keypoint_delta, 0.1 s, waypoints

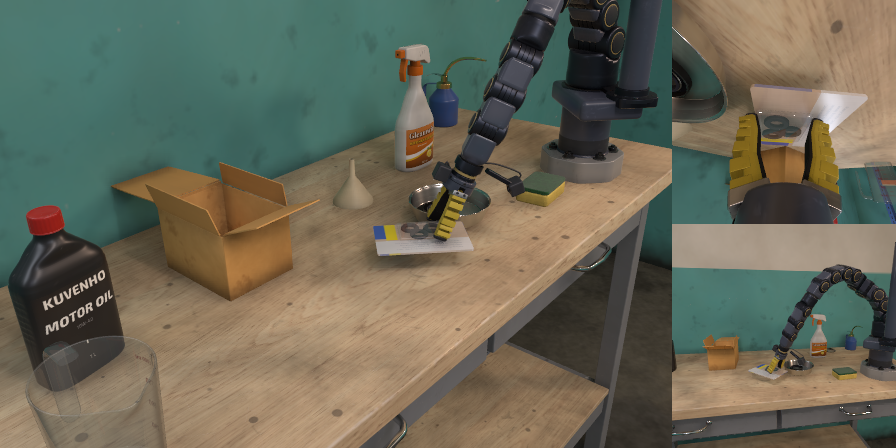R 151 478 975, -41 91 -2, 3 -1 -100, 50. Camera 536, -2 44 90, 100 4 0

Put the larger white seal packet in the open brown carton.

R501493500500498488499499513
